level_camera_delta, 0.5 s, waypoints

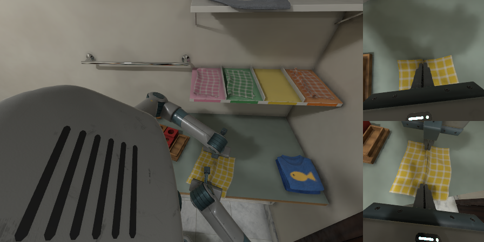R 112 811 366, 22 82 53, 93 0 -38, 2. L 178 812 538, 16 91 38, 93 -1 -38, 3. Base. Camera 834, -2 71 71, 100 3 0

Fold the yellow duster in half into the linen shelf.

R511438502500495500498 L506436504495496487500 B500500500
